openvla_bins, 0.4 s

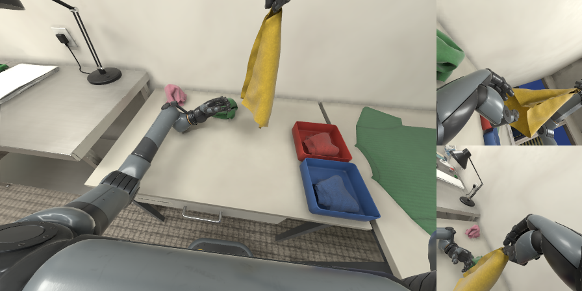R 118 -287 297, -19 35 92, -49 -84 22, 0, tips 18 44 121, 25 59 124, 6 55 123, -14 43 56. L 14 -153 566, 66 13 -74, -65 60 -47, 31, tips 17 -23 123, 26 -70 125, 6 -70 124, -15 -71 121. Base. Head 6 52. Camera 1314, 0 -62 -79

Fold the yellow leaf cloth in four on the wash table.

128 128 128 128 128 128 0 128 128 128 128 128 128 128 128 128 128 128 128 128 128 128 128 128 128 81 128 128 128 128 128 128 128 128 128 128 128 128 128 128 128 128 128
